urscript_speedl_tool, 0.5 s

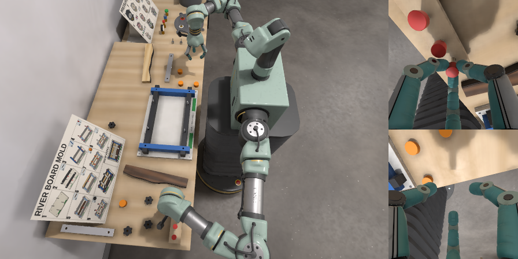R -4 837 879, 0 100 0, 76 0 65, 56, tips 0 -36 146, 31 18 147, -31 18 146. L -87 926 69, 0 100 0, -100 0 7, 13, tips 0 14 145, 13 -8 146, -13 -7 146. Base. Camera 1002, -1 90 43, 100 1 0

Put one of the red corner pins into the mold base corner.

speedl(in_tool([0.000, 0.000, 0.000, 0.00, 0.00, 0.00]), a=5) # right
rq_move(155) # right
set_thumb([0.000, 0.000, 0.000]) # right
set_index([0.000, 0.000, 0.000]) # right
set_middle([0.000, 0.000, 0.000]) # right
speedl(in_tool([-0.001, -0.002, -0.083, 0.00, 0.00, 0.00]), a=5) # left
rq_move(229) # left
set_thumb([0.000, -0.005, -0.004]) # left
set_index([-0.008, 0.004, -0.006]) # left
set_middle([0.006, 0.002, -0.008]) # left
set_base([0.000, 0.000, 0.000])
